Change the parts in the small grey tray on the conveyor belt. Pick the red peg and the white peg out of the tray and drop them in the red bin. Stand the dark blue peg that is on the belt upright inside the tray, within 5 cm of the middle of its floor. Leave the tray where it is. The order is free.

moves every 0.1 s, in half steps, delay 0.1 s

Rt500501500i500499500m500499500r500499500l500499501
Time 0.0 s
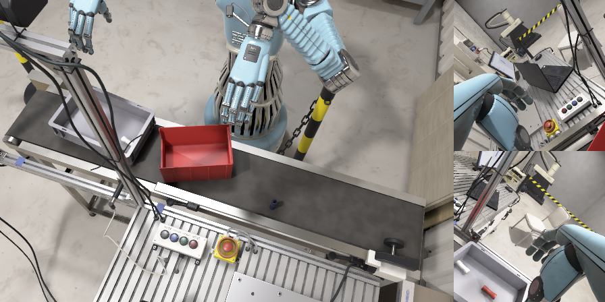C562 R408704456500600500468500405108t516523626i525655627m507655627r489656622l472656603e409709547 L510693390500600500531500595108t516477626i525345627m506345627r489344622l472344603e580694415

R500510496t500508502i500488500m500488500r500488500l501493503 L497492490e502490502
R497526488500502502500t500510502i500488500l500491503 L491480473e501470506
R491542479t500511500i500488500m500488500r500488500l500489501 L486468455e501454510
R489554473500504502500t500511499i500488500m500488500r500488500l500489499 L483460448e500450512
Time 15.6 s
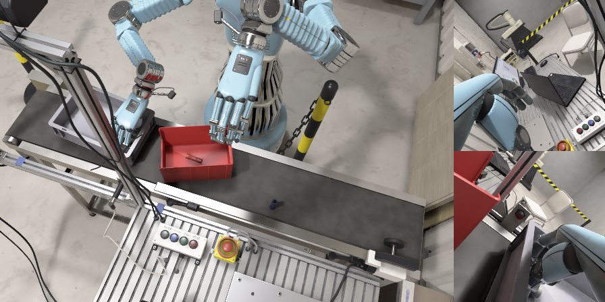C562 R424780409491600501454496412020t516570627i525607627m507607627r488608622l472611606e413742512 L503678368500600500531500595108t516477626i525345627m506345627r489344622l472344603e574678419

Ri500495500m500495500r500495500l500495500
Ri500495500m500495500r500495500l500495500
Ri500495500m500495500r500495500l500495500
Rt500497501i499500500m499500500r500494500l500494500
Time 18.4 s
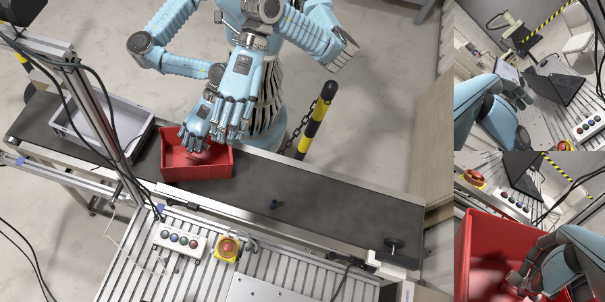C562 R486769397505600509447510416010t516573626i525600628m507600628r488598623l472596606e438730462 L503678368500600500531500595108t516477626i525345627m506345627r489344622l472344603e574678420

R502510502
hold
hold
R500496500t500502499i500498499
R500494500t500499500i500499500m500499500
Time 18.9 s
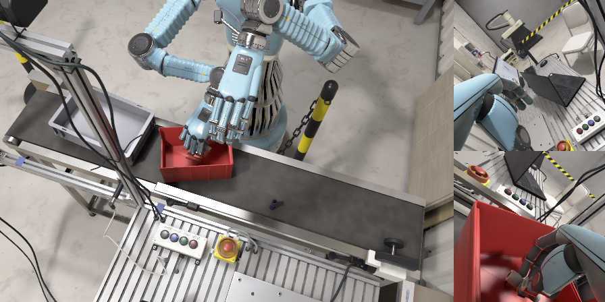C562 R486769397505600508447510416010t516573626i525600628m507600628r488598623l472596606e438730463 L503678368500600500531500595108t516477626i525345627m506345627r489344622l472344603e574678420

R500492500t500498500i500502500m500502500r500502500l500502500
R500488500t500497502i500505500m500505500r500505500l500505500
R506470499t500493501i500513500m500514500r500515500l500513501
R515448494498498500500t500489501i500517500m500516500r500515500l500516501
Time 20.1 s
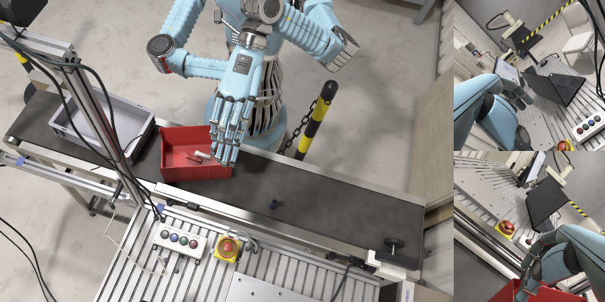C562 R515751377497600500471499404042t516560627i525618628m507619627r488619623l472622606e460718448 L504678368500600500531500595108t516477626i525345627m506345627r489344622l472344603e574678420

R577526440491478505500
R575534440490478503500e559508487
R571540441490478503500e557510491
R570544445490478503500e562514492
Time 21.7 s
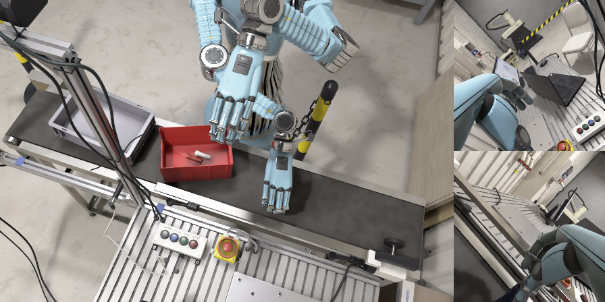C562 R546771351493599487487486402042t516560627i525618628m507619627r488619623l472622606e497722445 L504678368500600500531500595108t516477626i525345627m506345627r489344622l472344603e574678420

R496498502497528494500e545486504
R498500502497526494500
R500496500498516496500
Re514492502
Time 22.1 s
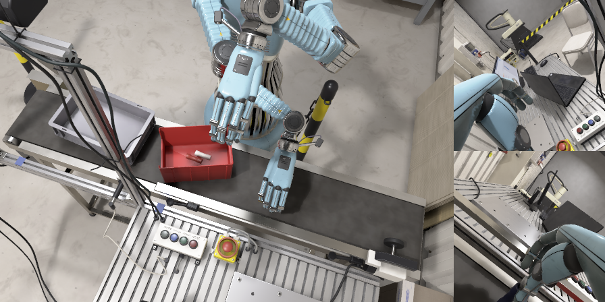C562 R546771351495599486469486406042t516560627i525618628m507619627r488619623l472622606e505720447 L504678368500600500531500595108t516477626i525345627m506345627r489344622l472344603e574678419

hold
hold
R500514502t500504499i500495499m499495500r500495500l500495500
R500526502e508506503
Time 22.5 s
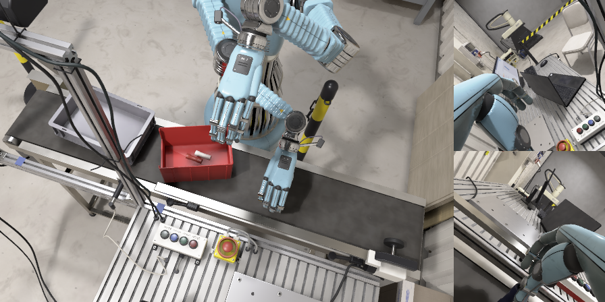C562 R546771351495599486469485406040t516561627i525617628m507618627r488618623l472621606e506719447 L504678368500600500531500595108t516477626i525345627m506345627r489344622l472344603e574678420

R500528500t500505499i500495499m500495500r500495500l500495500e512504502
R500518498t500505499i500495500m500495500r500495500l500495500
R500510500t499505501i500495500m500495500r500495500l500495500
Rt500505500i500495500m500495500r500495500l500495500
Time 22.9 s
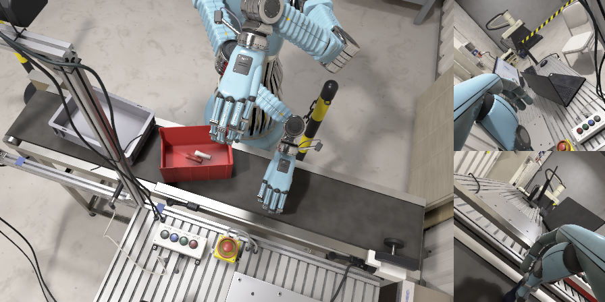C562 R546776351495599486469486406026t516568626i525610627m506611627r488611623l472613606e508721448 L504678368500600500531500595108t516477626i525345627m506345627r489344622l472344603e574678419

Rt500504500i500495500m500495500r500495500l500495500
Rt500504499i500495500m500495500r500495500l500495500
Ri500495500m500495500r500495500l500495500
Ri500495500m500495500r500494499l500495500
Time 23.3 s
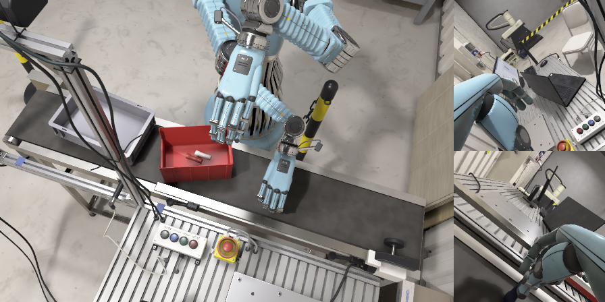C562 R546776351495599486469485406015t516573626i525604627m506605627r488605623l472607606e508721448 L504678368500600500531500595108t516477626i525345627m506345627r489344622l472344603e574678419

Ri500495500m500495500r500494499l500495500
Rt500495501i500495500m500501500r500495500l500495500
Ri500495501r500495500l500495500
Ri500495501r500495500l500495500
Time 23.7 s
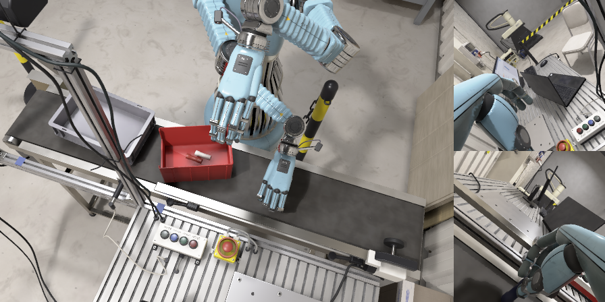C562 R546776351495599486469485406014t516570628i525598627m506604627r488598622l472601606e508721448 L504678368500600500531500595108t516477626i525345627m506345627r489344622l472344603e574678419

Ri500495500l500496500
Rt500508498i500500499m500498500r500499500l500499500
R498494502t500510499i500498500m500495500r500499500l500499500
R488472503t500510498i500499500
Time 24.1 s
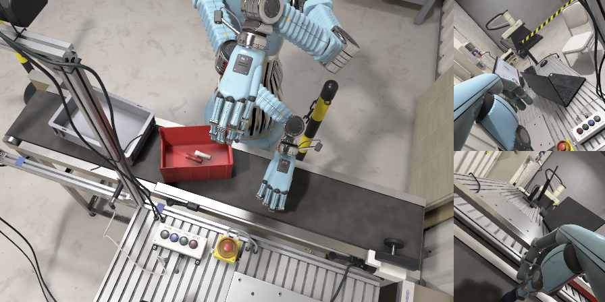C562 R546776351495599486469485406009t516574627i525595627m506604628r488595622l472598606e508720448 L504678368500600500531500595108t516477626i525345627m506345627r489344622l472344603e574678419

R477448507t500503499i500499500m500500499
R455432514500502502500t500504498i500499499m500499499
R438424520t500505498i499498499m500497499
R425426526500502502500t500506498
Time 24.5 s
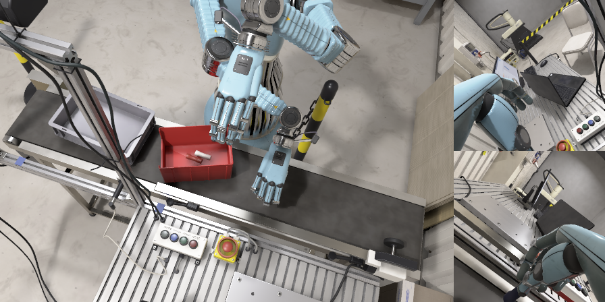C562 R537763354494599486469484406006t516576626i525593627m506605628r488594622l472597606e492712444 L504678368500600500531500595108t516477626i525345627m506345627r489344622l472344603e574678419

R419432528500502502500m500496499e401450498
R415438533500502502500e404450506
R412444537500502502500e403458514
R408452540500502502500t500504499e402464522
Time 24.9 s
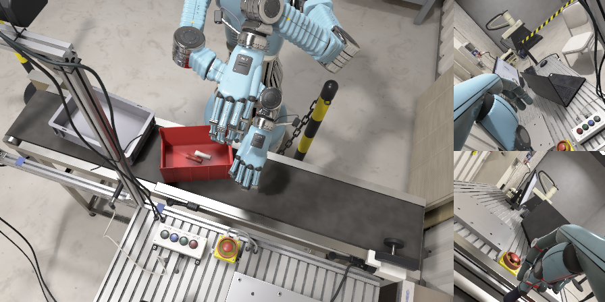C562 R519749361493598484468483407005t516577626i524593627m507605628r488594622l472597606e470702445 L504678368500600500532500595108t516477626i525345627m506345627r489344622l472344603e574678419

R406456542
R407462544502504502500
R405468546502504504500
R403476548e413476549
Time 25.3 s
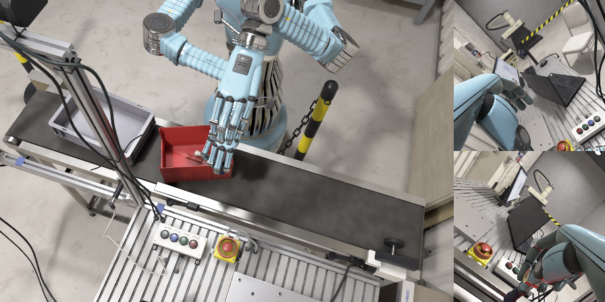C562 R499741370491598484466482408005t516577626i524593627m507605628r488594622l472597606e450697452 L504678368500600500532500595108t516477626i525345627m506345627r489344622l472344603e574678419

R403480548500502502500e418476555
R404486550500504502500e421482560
R402492553
R402498553500502504500
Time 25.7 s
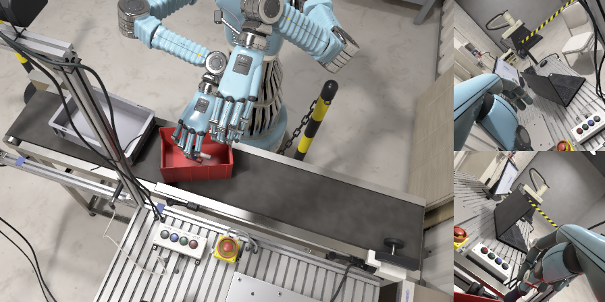C562 R478738381489598484465481408005t516577626i524593627m507605628r488594622l472597606e432694466 L504678368500600500532500595108t516477626i525345627m506345627r489344622l472344603e574678419

R404502552
R404506552500502502500e436494587
R406512552500504502500e443492590
R406516554e453496591
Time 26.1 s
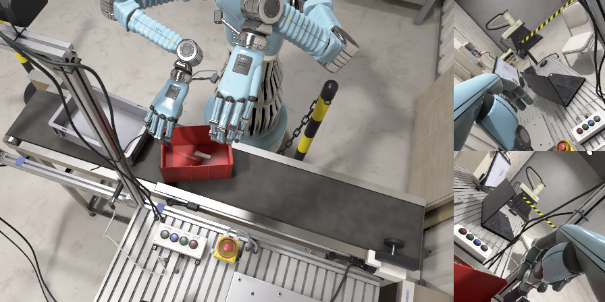C562 R456739392487598483464479409005t516577626i524593627m507605628r488594622l472597606e418693484 L503678368500600500532500595108t516477626i525345627m506345627r489344622l472344603e574678419

R408520552500502502500
R408524552500502502500
R408528552500504502500
R409530550500504502500
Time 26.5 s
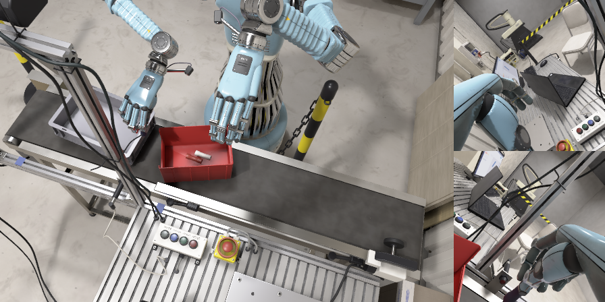C562 R436744404485597483463479410005t516577626i524593627m507605628r488594622l472597606e410694505 L503678368500600500532500595108t516477626i525345627m506345627r489344622l472344603e574678419

R411534549500502502500
R411538547498502502500
R411540547498502502500
R417544545500502502500t500503499m500495498
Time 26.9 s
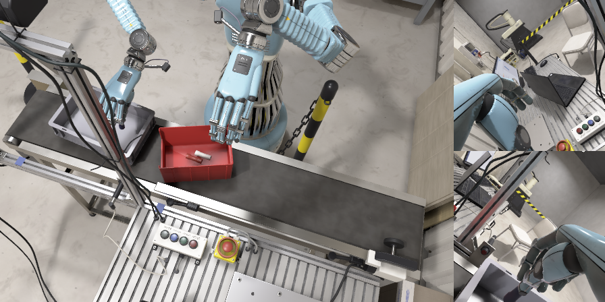C562 R414754415484597482463477410005t516577626i524593627m507605628r488594622l472597606e408693523 L503678368500600500532500595108t516477626i525345627m506345627r489344622l472344603e574678419

R422546540500504502500
R439546530
R458540521
R479522513
